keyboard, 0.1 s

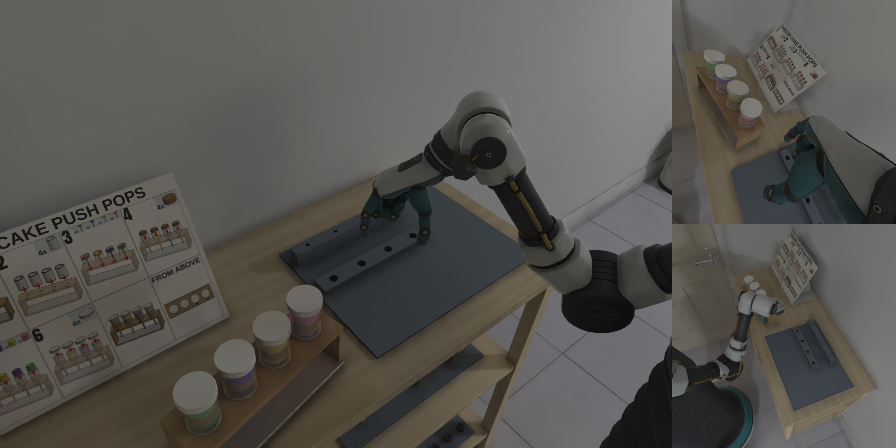R 96 547 621, -2 99 -14, -97 1 22, 50, tips 15 2 125, 15 92 126, 6 43 74, -10 40 66, -22 39 60. Base. Camera 803, 0 65 76, 100 -1 0

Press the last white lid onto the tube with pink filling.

esc
